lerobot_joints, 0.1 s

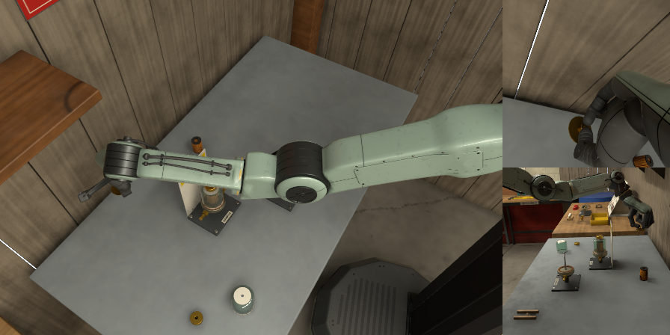R joints -11 57 40 -29 -74 54, 878 74 124, 0 0 -100, 76 -65 0, 0, tips 22 41 128, 25 66 131, 8 54 76, -13 52 67. Torso joints 682. Camera 414 503 974, 16 -55 -82, -96 -27 0
{"j1.pos": -11.3, "j2.pos": 57.4, "j3.pos": 39.6, "j4.pos": -29.3, "j5.pos": -74.1, "j6.pos": 54.0, "grip.pos": 0, "thumb_x.pos": 22.2, "thumb_y.pos": 41.4, "thumb_z.pos": 128.4, "index_x.pos": 25.2, "index_y.pos": 65.7, "index_z.pos": 130.8, "middle_x.pos": 8.2, "middle_y.pos": 53.5, "middle_z.pos": 75.7, "ring_x.pos": -13.5, "ring_y.pos": 52.2, "ring_z.pos": 67.1, "t1.pos": 681.9}

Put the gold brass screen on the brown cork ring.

{"j1.pos": -11.3, "j2.pos": 57.3, "j3.pos": 40.1, "j4.pos": -29.3, "j5.pos": -74.4, "j6.pos": 53.7, "grip.pos": 0, "thumb_x.pos": 23.0, "thumb_y.pos": 46.7, "thumb_z.pos": 126.0, "index_x.pos": 26.0, "index_y.pos": 60.4, "index_z.pos": 128.1, "middle_x.pos": 8.2, "middle_y.pos": 53.1, "middle_z.pos": 76.5, "ring_x.pos": -13.5, "ring_y.pos": 52.3, "ring_z.pos": 67.1, "t1.pos": 680.7}
